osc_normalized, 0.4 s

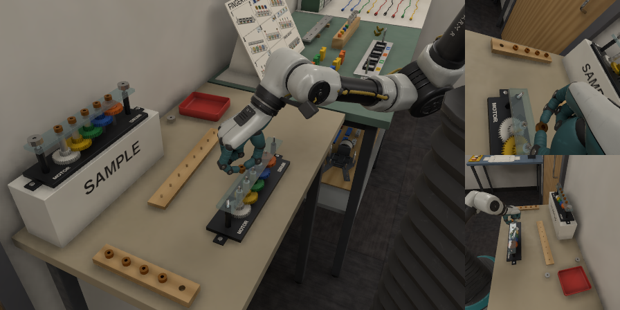R 410 -298 105, 0 0 -100, 99 15 0, 4, tips 17 32 106, 19 58 108, 7 45 63, -10 43 56, -22 41 51. Base. Camera 605 302 608, -23 -77 -59, -96 28 0

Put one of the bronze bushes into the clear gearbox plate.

[-0.321, -0.344, 0.000, 0.003, -0.001, -0.219, 1.00, 0.000, 0.000, 0.000, 0.000, 0.000, 0.000, 0.000, 0.000, 0.000, 0.000, 0.000, 0.000, 0.000, 0.000, 0.000, 0.000, 0.000, 0.000]
